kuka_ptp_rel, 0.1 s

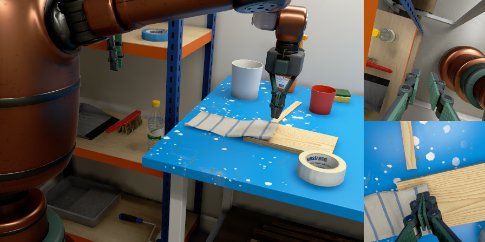R joints 99 108 -112 106 104 -69 14, 444 -628 67, 0 2 -100, -4 -100 -2, 0. L joints 123 32 -95 118 108 -62 16, 439 -97 135, 6 -4 -100, -100 -3 -5, 20. Torso joints 355. Camera -709 -777 522, 85 33 -41, 38 -92 5

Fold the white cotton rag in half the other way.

R: PTP_REL {A1 -0.16, A2 1.07, A3 0.30, A4 0.95, A5 -0.31, A6 -0.26, A7 0.02}
